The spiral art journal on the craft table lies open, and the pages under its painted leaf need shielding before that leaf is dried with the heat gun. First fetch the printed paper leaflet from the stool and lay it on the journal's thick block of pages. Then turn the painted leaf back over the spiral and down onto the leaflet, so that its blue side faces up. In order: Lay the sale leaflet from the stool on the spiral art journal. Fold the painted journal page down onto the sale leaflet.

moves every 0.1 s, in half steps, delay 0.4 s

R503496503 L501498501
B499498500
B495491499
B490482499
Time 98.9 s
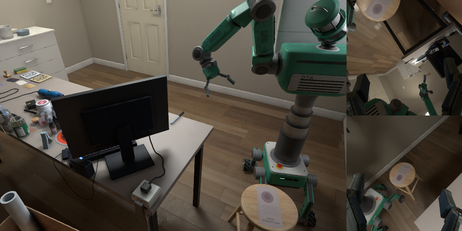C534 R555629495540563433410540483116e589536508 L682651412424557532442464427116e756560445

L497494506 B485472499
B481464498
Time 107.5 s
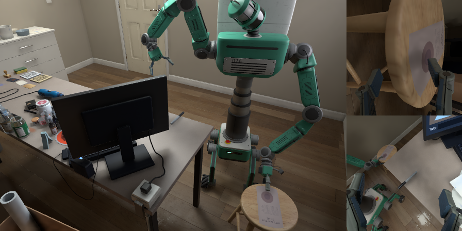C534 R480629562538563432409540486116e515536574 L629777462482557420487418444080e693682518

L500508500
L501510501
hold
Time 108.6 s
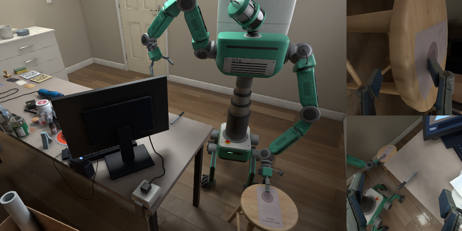C534 R480629562538563432409540486116e515536574 L629780462482557420487418444080e692683519

L507500528
hold
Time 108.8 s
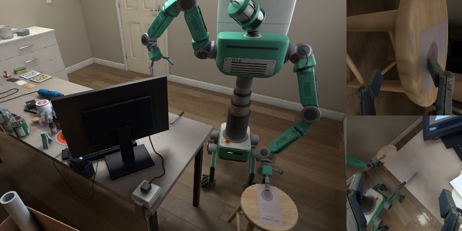C534 R480629562538562432409540486116e515536574 L630780465482557420487418444080e693684520

L502500504
hold
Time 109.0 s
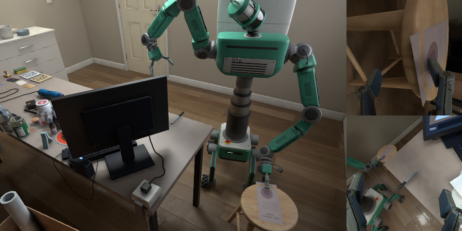C534 R480629562538562432409540486116e515536574 L631780469482557420487418444081e695684520

hold
L500480497
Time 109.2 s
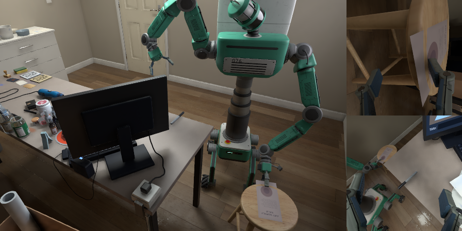C534 R480629562538562432409540486116e515536574 L631780472482557420487418445081e696684521

L500460494503500500469
L498448487
L498448490500500500460
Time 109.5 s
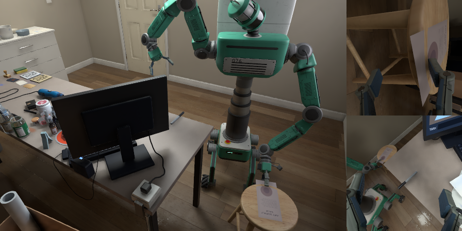C534 R480629562538562432409540486116e515536574 L631780472482557420487418445081e696684521

L498452490500500500460
L500462492500500500460
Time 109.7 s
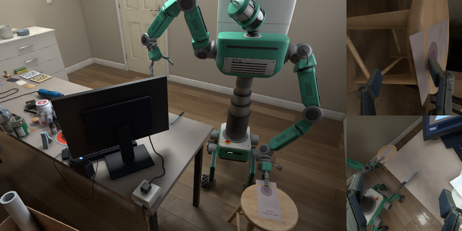C534 R480629562538563432409540486116e515536574 L631779472482557420487418444080e697684520

L500478497500498500476
hold
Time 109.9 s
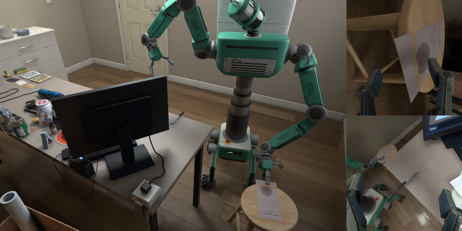C534 R480629562538563432409540486116e515536574 L631773471482558421487418444078e700681518

hold
L501498499499500501485
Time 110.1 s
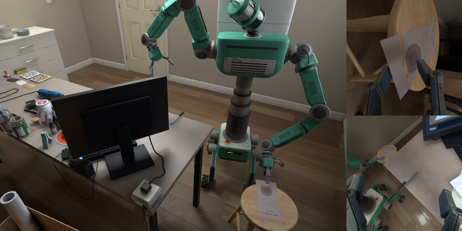C534 R480629562538562432409540486116e515536574 L631768470482558421487418444039e702678515

hold
hold
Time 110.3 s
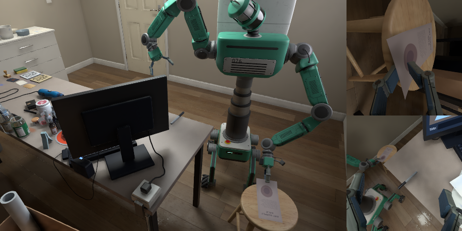C534 R480629562538563432409540486116e515536574 L631766469482558421487419443015e703677514

hold
hold
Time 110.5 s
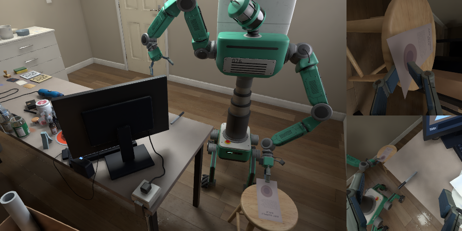C534 R480629562538563432409540486116e515536574 L631766469482558421487419443015e703677514

hold
L501472501
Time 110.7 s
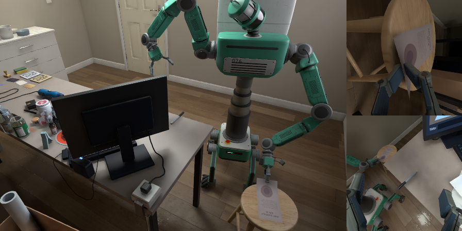C534 R480629562538563432409540486116e515536574 L631766469482558420488418444003e703677514

L501444501e526478486
L500416500500502500500e537464480
L500400500499502499500e540456477
L501388499e537450474
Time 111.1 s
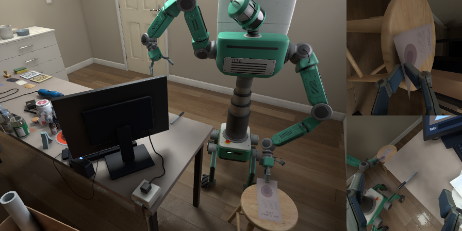C534 R480629562538563432409540486116e515536574 L631766469482558420488418444003e703677514

L501388499e535448475
L503386497500502500500e534446477
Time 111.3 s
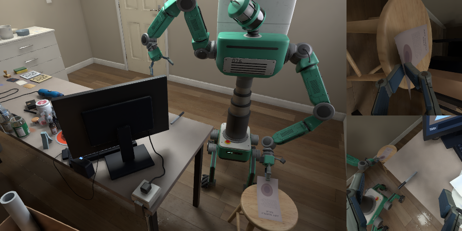C534 R480629562538562432409540486116e515536574 L631760469482558420488418444003e705674513

L501386496e533446478
L501386496499504499500e529446480
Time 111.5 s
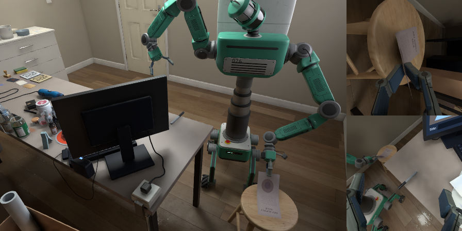C534 R480629562538562432409540486116e515536574 L631750469481558421487418444003e710670510

L501388496e524448482
L503386494499504501500
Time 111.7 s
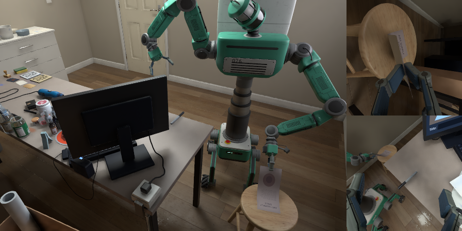C534 R480629562538562432409540486116e515536574 L631738469481558420487418444003e714664508

L503386494
L502386491500504500500
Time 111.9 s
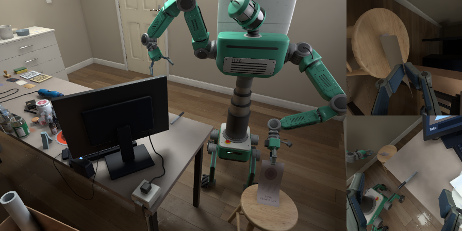C534 R480629562538562432409540486116e515536574 L631726469481558421486418444003e718658506

L501386493500504500500e519442488
L503386494500504500500e518444492
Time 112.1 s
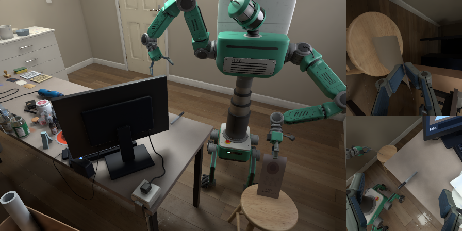C534 R480629562538562432409540486116e515536574 L631714468480558421485418444003e721653504

L503386494500504500500e515442492
L504388493500504500500e514438494
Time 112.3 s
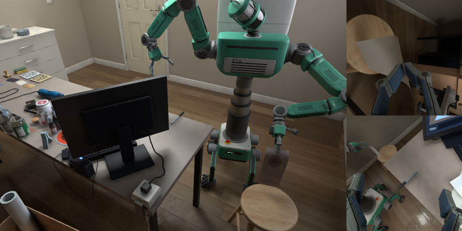C534 R480629562538562432409540486116e515536574 L631702468478557421485418445003e723646502

L503388494500504500500e512440495
L503386494499504499500e511440497
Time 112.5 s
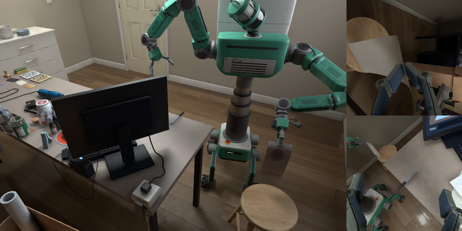C534 R480629562538562432409540486116e515536574 L631691467477558422484418445003e726640501

L503388494499504499500
L502386491500504500500
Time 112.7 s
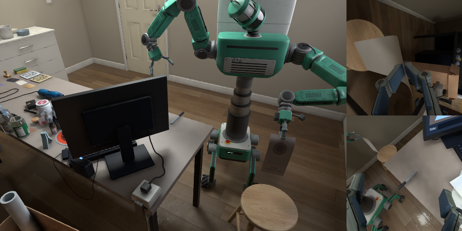C534 R480629562538562432409540486116e515536574 L631678466476558422483418445003e728633500

L502388491500504500500
L503388494499504501500e509446505
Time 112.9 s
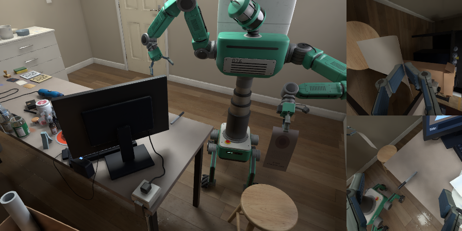C534 R480629562538562432409540486116e515536574 L631667465475558422482418445003e729627499

L503394494499504501500e503452505
L503412497500504500500e502462504
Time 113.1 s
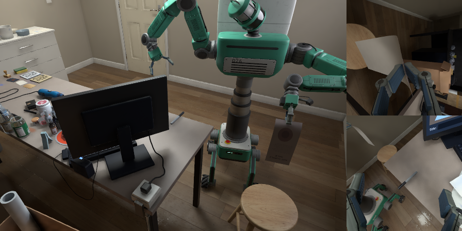C534 R480629562538562432409540486116e515536574 L632655465474557423480418446003e730620499

L503436497
L501466499
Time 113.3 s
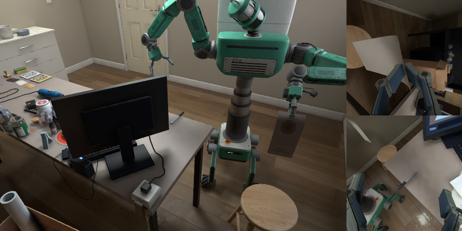C534 R480629562538562432409540486116e515536574 L632643464472558423480418446002e731613500

hold
hold
